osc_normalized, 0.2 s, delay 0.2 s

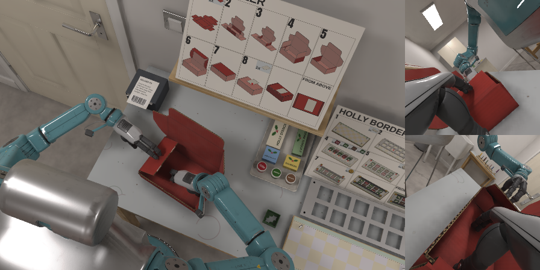R 359 -112 876, 6 0 -100, 14 99 0, 82, tips 15 -1 125, 21 96 125, 4 95 125. L 397 59 938, -7 -52 -85, 12 85 -52, 96, tips 15 13 123, 21 -104 125, 4 -107 125. Base. Camera 23 -333 2281, 35 17 -92, 44 -90 0

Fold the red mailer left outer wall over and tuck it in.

[0.000, 0.000, 0.000, 0.000, 0.000, 0.000, -0.72, 0.000, 0.000, 0.000, 0.000, 0.000, 0.000, 0.000, 0.000, 0.000, -0.001, -0.030, 0.018, 0.040, -0.002, 0.000, -0.83, 0.000, -0.082, 0.013, 0.000, 0.054, 0.011, 0.000, 0.044, -0.001, 0.000, 0.000, 0.000]
